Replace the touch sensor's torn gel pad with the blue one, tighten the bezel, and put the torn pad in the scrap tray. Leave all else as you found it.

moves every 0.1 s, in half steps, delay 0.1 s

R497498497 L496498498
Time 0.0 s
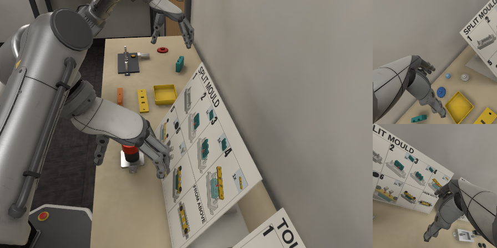C541 R478594332499600501600501491104t509490633i525612635m507613635r489613631e453567250 L488594460502600502400502507104t509510633i525388635m507387635r489387631e408594506

hold
Rr500489501
Rr499455493 L499498498
Ri501500500r499437468
Rr500447443
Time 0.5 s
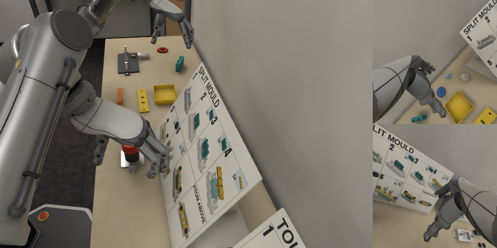C541 R478594332499600501600501491104t509490633i525612635m507613635r488567622e453567250 L489594460502600502400502507104t509510633i525388635m507387635r489387631e408594506

Rr500476450
Rr501496473
hold
R497500500t500502501i500499500r501500498
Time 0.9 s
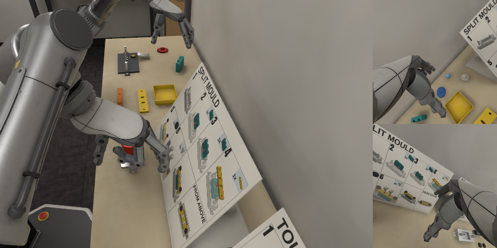C541 R478594332499600501600501491104t509490633i526612635m507613635r489543572e453567250 L489594460502600502400502507104t509510633i525388635m507387635r489387631e408594506

R495502507500504500500t501506501i500496501m500496500e502492509
R494508518500510500500t501509501i500493500m500493500e500474521
R489514533500520500500t502510500i500491500m500490500e499456540
R483522548502528499500i500491500m500490500e502444561
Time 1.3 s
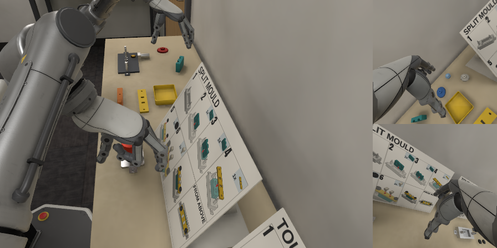C541 R477596336499600501599501483090t510499635i526604636m506606635r489543571e452561254 L489594460502600502400502507104t509510633i525388635m507387635r489387631e408594506

R481526558502532499500i500496500m500495500e501440575
R481528558500534500500t499494499i500499500m500499500e498440585
R481528558500534500500t500507501i500494500m500493500r500500499e497442589
R482526557500532500500t500503500i500499500m500498500r500501500e492444593
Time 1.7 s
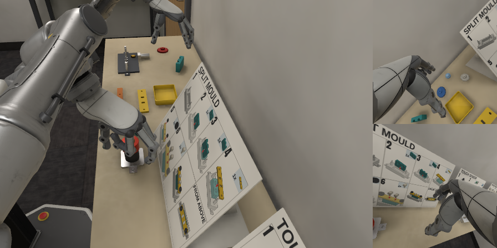C541 R474602349500600501591501459083t510500634i526599636m506599635r489543571e452548272 L489594460502600502400502507104t509510633i525388635m507387635r489387631e408594506

R481526555500532500500t500510500i500497500m500496500r500500499e486448595
R481526555502532499500t501521499i499491500m500491499r500500497e482454596
R482524557502532499500t500498500i500501500m500502500r500500501e486468598
R481526558500532500500t499492499r500500501e486476601
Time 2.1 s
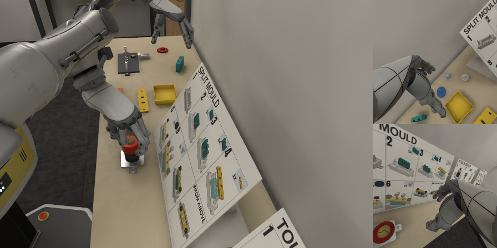C541 R470608362500600501579500439059t513516635i525592636m506592635r489543569e448538292 L489594460502600502400502507104t509510633i525388635m507387635r489387631e408594506

R481526558500534500500r500500502e489486598
R482526557502534499500
R484526555502532499500i500501500
R483528554500532500500e488508588
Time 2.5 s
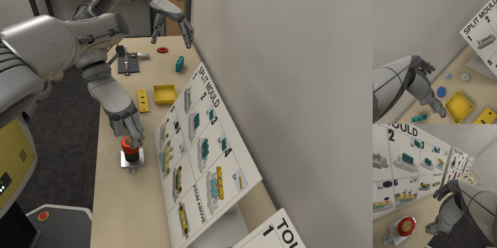C541 R467614375501600501561500421078t511504634i526598636m506599635r489543571e447538312 L489594460502600502400502507104t509510633i525388635m507387635r489387631e408594506

R484526550500530500500e480502582
R486518543502524499500
R489514530503516500500
R493510519501512502500
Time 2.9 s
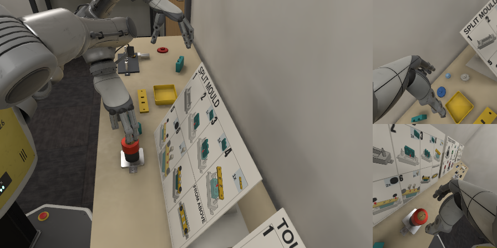C541 R465619384501600500545500411079t511504634i526598636m506599635r489543571e444539326 L488594460502600502400502507104t509510633i525388635m507387635r489387631e408594506

R493506511500508500500
R495502504
hold
hold
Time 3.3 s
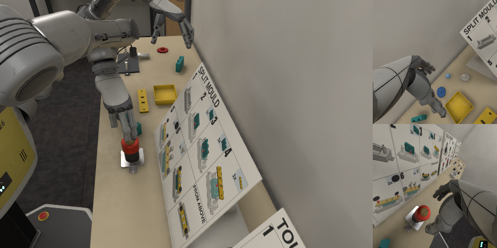C541 R464620386501600500542500409079t511504634i526598636m506599635r489543571e444540328 L489594460502600502400502507104t509510633i525388635m507387635r489387631e408594506

hold
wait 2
R496496498
hold
hold
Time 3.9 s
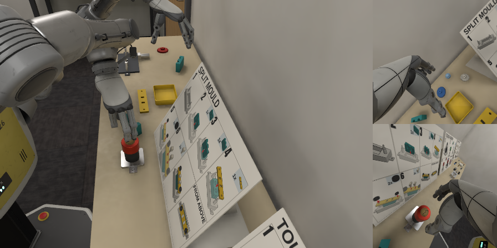C541 R464620386501600500542500409079t511504634i526598636m506599635r489543571e444540328 L489594460502600502400502507104t509510633i525388635m507387635r489387631e408594506

R497500497
R500506497
R502514496
R505522496
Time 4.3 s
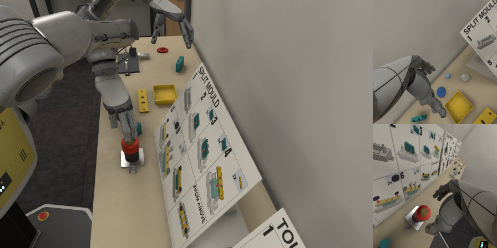C541 R465621386501600500542500409079t511504634i526598636m506599635r489543571e444541328 L489594460502600502400502507104t509510633i525388635m507387635r489387631e408594506

R506530495
R505534496
R502534496
R500534497
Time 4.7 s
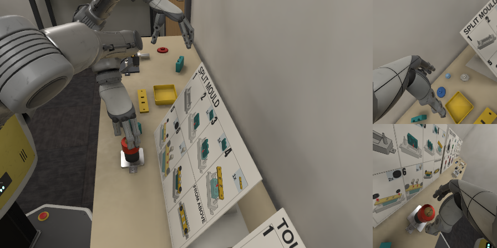C541 R466628385501600500542500409079t511504634i526598636m506599635r489543571e447545329 L489594460502600502400502507104t509510633i525388635m507387635r489387631e408594506

R497532497e508514509
R497528497
R497522497
R499514498
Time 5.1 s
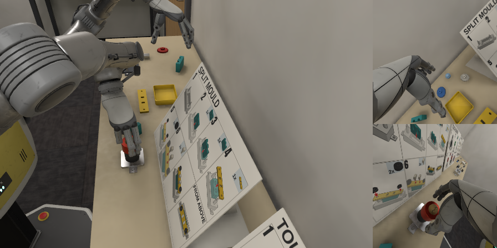C541 R466635385501600500542500409079t511504634i526598636m506599635r489543571e449547331 L489594460502600502400502507104t509510633i525388635m507387635r489387631e408594506

R499510498
hold
hold
hold
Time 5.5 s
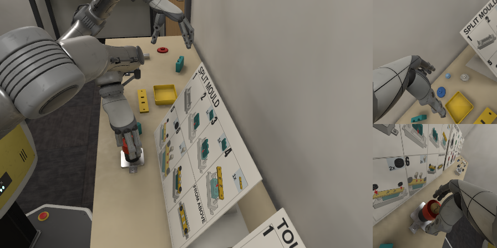C541 R466636385501600500542500409079t511504634i526598636m506599635r489543571e449548331 L489594460502600502400502507104t509510633i525388635m507387635r489387631e408594506

Rt501504500i500498500m500497500
Rt501506500i500496500m500495500
hold
Rt501505500i500496500m500495500
Rt501505500i500496500m500495500
Rt501505500i500496500m500495500
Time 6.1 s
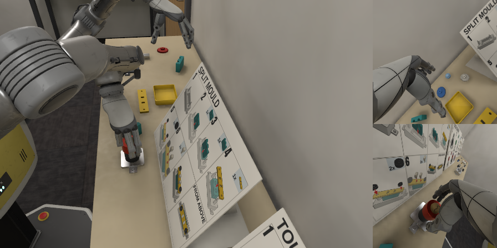C541 R466636385501600500542500409066t512510634i526594636m506592635r489543571e449548331 L489594460502600502400502507104t509510633i525388635m507387635r489387631e408594506

Rt501505501i500496500m500495500
Ri500496500m500495500
Rt501504500i500496500m500495500
Ri500495500m500495500
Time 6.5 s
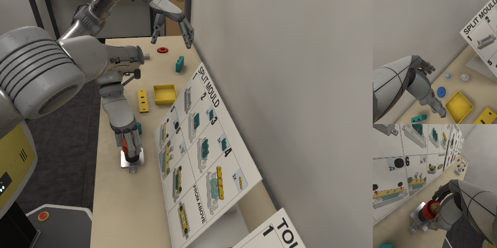C541 R466636385501600500542500409055t513516634i526588636m506586635r489543571e449548331 L489594460502600502400502507104t509510633i525388635m507387635r489387631e408594506

Rt501504500i500495500m500495500
Rt500499500i500495500m500495500
Ri500494500m500495500
Ri500494500m501500500
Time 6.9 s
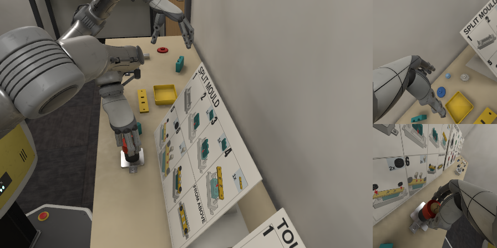C541 R466636385501600500542500409049t513517634i526582636m506581636r489543571e449548331 L489594460502600502400502507104t509510633i525388635m507387635r489387631e408594506

Ri500498500
Rt501516498i499493499m500492498r500500499
Rt503531493i498485496m499484495r500500497
Rt504542487i498479494m499479492
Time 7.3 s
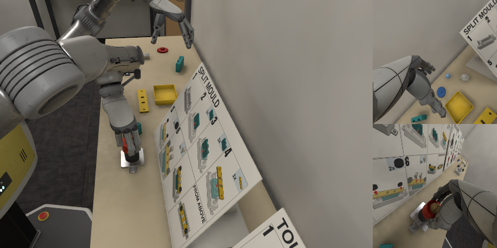C541 R466636385501600500542500409045t513518634i526580636m507579635r489543570e449548331 L489594460502600502400502507104t509510633i525388635m507387635r489387631e408594506

Rt504540487i498479494r500500497
R499498498500498500500t504541487i498478494m500479493r500500497
R499498498500492500500t504541487r500500497
R499498498502490499500t504541487r500500497
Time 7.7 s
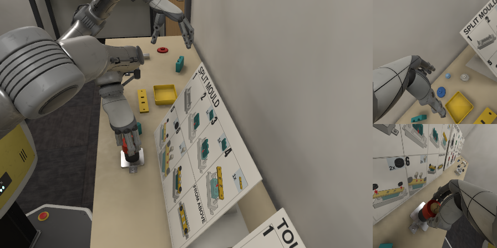C541 R466636385501600500544500410044t513519634i526579635m507579635r489543566e449548331 L489594460502600502400502507104t509510633i525388635m507387635r489387631e408594506

R499498498502488499500t504541486i497478494r500501497
R499498498500488500500t504541486r500501497
R497498500500488500500t504541486r500501497
R497500500500488500500t504541486r500501498
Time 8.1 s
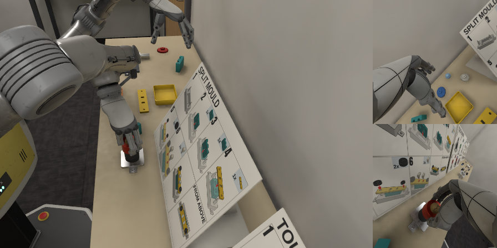C541 R466636385501600501552500414044t513519634i526579635m507579635r489544562e449547329 L489594460502600502400502507104t509510633i525388635m507387635r489387631e408594506

R499498498500488500500t504541487r500501498
R499498498500488500500t504541487r500502499
R500498500500488500500t504541487
R500498500500488500500t504541486
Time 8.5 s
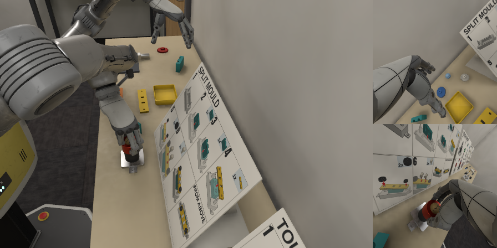C541 R466636385500600500559500419044t513519634i526579635m507579635r489547560e449546328 L489594460502600502400502507104t509510633i525388635m507387635r489387631e408594506

R499498498502488499500t504541486
R497498500502490499500t504541486
Rt504541486
Rt504541487
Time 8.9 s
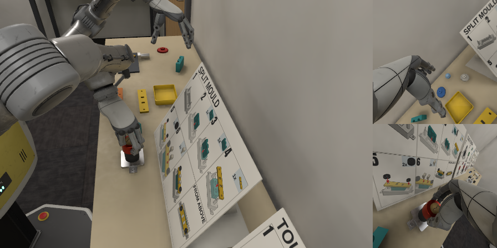C541 R466636385501600501564500423044t513519634i526579635m507579635r489547560e449546327 L489594460502600502400502507104t509510633i525388635m507387635r489387631e408594506

Rt504541487
Rt504541487
R499498498500492500500t504541486
R499498498500478500500t504541486
R499500498500462500500t504541486
R499498498500444500500t504541486e500488469
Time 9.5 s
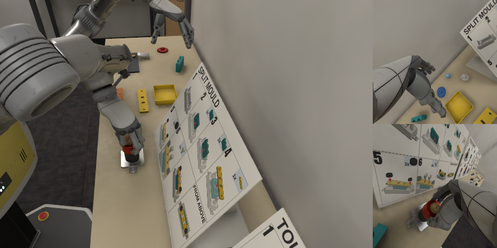C541 R465636385501600501572500431044t513519634i526579635m507579635r489547560e449545325 L489594460502600501400502507104t509510633i525388635m507387635r489387631e408594506

R497498500500432500500t504541486
R497498500500430500500t504541486m499479492
R499498498501430502500t503541487
R497498500501430502500t503541487
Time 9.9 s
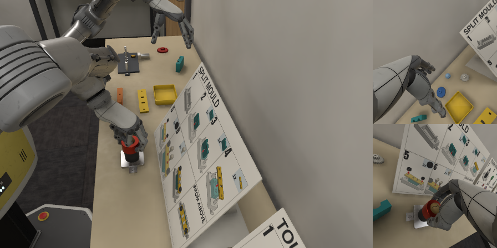C541 R465636385500600500596500473044t513519634i526579635m507579635r489547560e451543313 L489594460502600501400502507104t509510633i525388635m507387635r489387631e408594506

R496498498503430500500t503541486e514506433
R496498498502430499500t503541486
R496498498500430500500t503541486
R496498498501430502500t503541487
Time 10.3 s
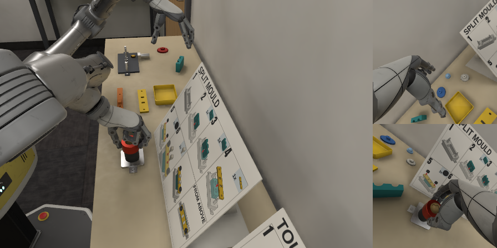C541 R464636384500600500597500525044t513519634i526579635m507579635r489547560e454545299 L489594460502600501400502507104t509510633i525388635m507387635r489387631e408594506

R496498498501430502500t503540487
R496498498501430502500t503541486
R496498498501430502500t503541486
R496498498501430502500t503541487
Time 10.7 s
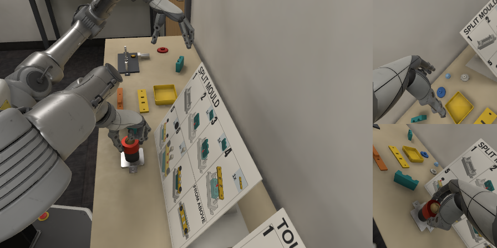C541 R464636383500600500571501570044t513519634i526579635m507579635r489547560e459555283 L489594460502600501400502507104t509510633i525388635m507387635r489387631e408594506

R496498498501438502500t503541487
R496498495501452502500t503541486e520558465
R496500495501470502500t503541486
Rt503540487m499478492
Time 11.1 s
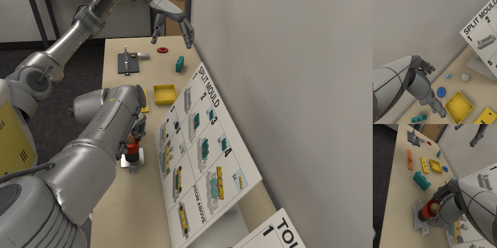C541 R465636383500600500537500593044t514520634i527579635m507579635r489547560e463565275 L489594460502600501400502507104t509510633i525388635m507387635r489387631e408594506

R496498495500498503500t503540487
R496498498500500503500t503540487
Rt503540487
Rt503541486
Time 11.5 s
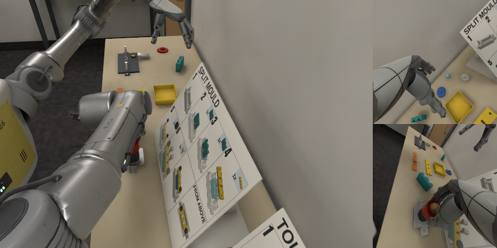C541 R465636383500600500534500594044t513519634i526579635m507579635r489547560e464567275 L489594460502600502400502507104t509510633i525388635m507387635r489387631e408594506

Rt501521496i498488498m499489497
Rt500499500i500499500m500499500
Ri500501500m500501500
R496500495
Rt500500499i500500499
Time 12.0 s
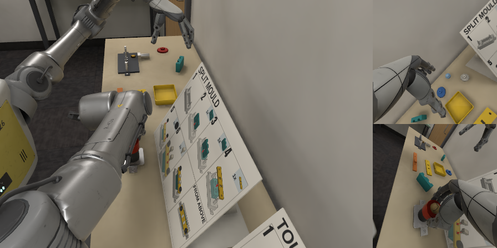C541 R465636383500600500534500594048t513517634i527581636m507581636r489547560e464567275 L489594460502600502400502507104t509510633i525388635m507387635r489387631e408594506

Rt500499500i500500499m500500499
Rt499495500i500504500m500503500
Rt499494500i499508500m500508499r500498505
Rt499494500i499511500m500512500r500497507
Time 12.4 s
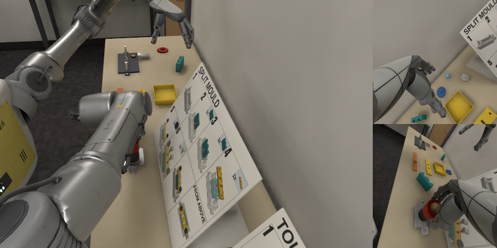C541 R465636382499600500534500594056t513514634i527586635m507585635r489546562e464567275 L489594460502600502400502507104t509510633i525388635m507387635r489387631e408594506

Rt499496500i499506500m500508500r500497507
Rm500502500r500499506
Ri500499500
R497498500500510500500
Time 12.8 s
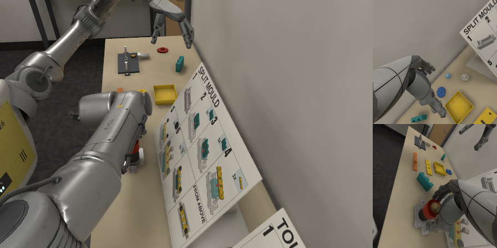C541 R465636382499600500534500594067t512510634i526592635m507592635r489543570e464567275 L489594460502600502400502507104t509510633i525388635m507387635r489387631e408594506

R499498498500528500500r500500501
R496498498500550500500t500501500
R496498498500572500500
R497498500499586498500e466418584
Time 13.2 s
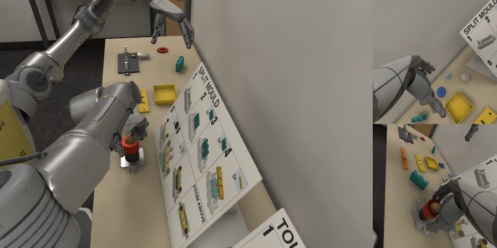C541 R464636383498600501564501577066t512510634i526592635m507592635r489543571e459555282 L489594460502600502400502507104t509510633i525388635m507387635r489387631e408594506

R499498498499592498500
R499498498499592498500
R499496498499592498500e471460605
R499498498497592497500
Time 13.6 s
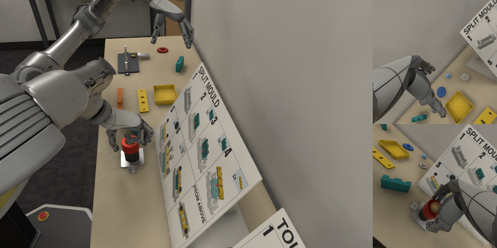C541 R464636384498600502598502520066t512510634i526592635m507592635r489543571e453544301 L489594460502600502400502507104t509510633i525388635m507387635r489387631e408594506

R497498500497592497500
R497498500497590500500
R499498498497590500500e484508584
R499498498497592500500
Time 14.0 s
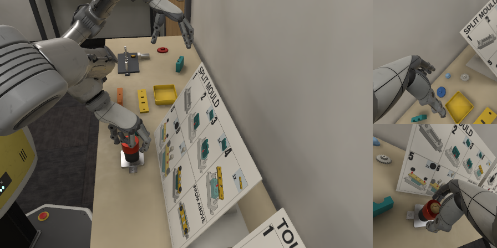C541 R465636385500600502589501454066t512510634i526592635m507592635r489543571e448542320 L489594460502600502400502507104t509510633i525388635m507387635r489387631e408594506

R496500498498592501500
R496500498500580500500
R499500498500562500500
R499498498498540501500
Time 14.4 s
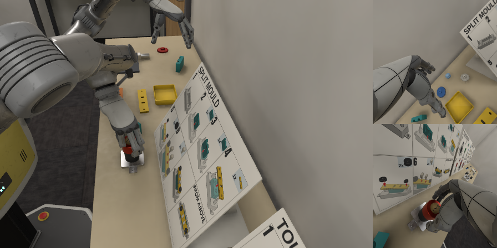C541 R466636385501600501549501413066t512510634i526592635m507592635r489543571e448547330 L489594460502600502400502507104t509510633i525388635m507387635r489387631e408594506

R496498498498518501500
hold
hold
R499498498
Rt501504500i500496500m500497500
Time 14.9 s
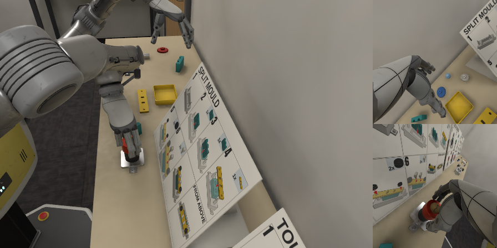C541 R466636385501600501542500409066t512510634i526592635m507592635r489543571e449548331 L489594460502600502400502507104t509510633i525388635m507387635r489387631e408594506

Rt501505500i500495500m500495500
Rt501505500i500495500m500495500
Rt501504500i500495500m500495500
Rt501504500i500495500m500495500
